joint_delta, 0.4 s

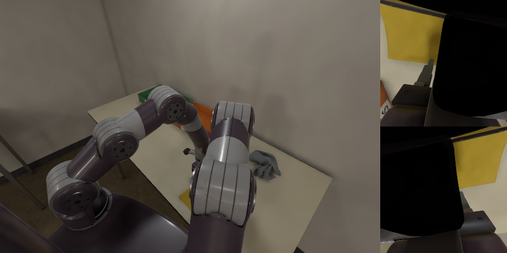R joints -14 36 34 93 0 17 -60, 418 -99 38, 0 0 -100, 96 -28 0, 48. L joints -25 57 5 95 0 24 -82, 450 9 37, -1 0 -100, -96 28 0, 48. Torso joints 801. Base. Camera -16 -210 760, 67 40 -62, 49 -87 -3

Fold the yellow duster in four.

R498501501499500498506500 L499503501498502497494500
